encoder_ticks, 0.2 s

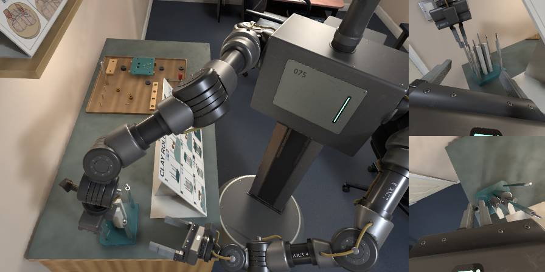R joints 105 -15 133 64 42 32 94, 691 -334 166, 11 -23 -97, -90 -43 0, 13. L joints 57 4 -99 62 19 17 -144, 600 -182 121, 29 -96 0, -83 -25 -50, 110. Torso joints 779. Base. Camera 808 41 920, -56 -31 -77, -56 83 7
3242,1879,3565,2778,2525,2407,3115,13,2701,2097,923,2749,2261,2246,408,110,779,0,0,2048

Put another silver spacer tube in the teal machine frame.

3220,1880,3565,2771,2513,2393,3117,0,2701,2097,923,2749,2261,2246,408,110,779,0,0,2048
